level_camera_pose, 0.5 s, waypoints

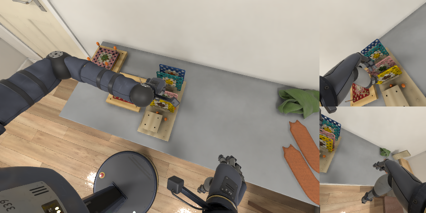R 135 487 -36, 0 100 0, 67 0 74, 96, tips 15 -12 123, 21 106 124, 4 106 125, -13 107 122, -28 104 102. L -28 600 282, 0 100 -2, -30 -1 -95, 23, tips 15 -28 124, 24 -65 126, 6 -66 126, -10 -40 66, -21 -39 59. Base. Camera 794, -5 93 35, 100 5 0
R534622241500600500567500574096t500500500i500500500m500500500r500500500l500500500 L493650320500600498470499405023t500500500i500500500m500500500r500500500l500500500 B500500500

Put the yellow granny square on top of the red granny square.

L494652320500600500468500405023
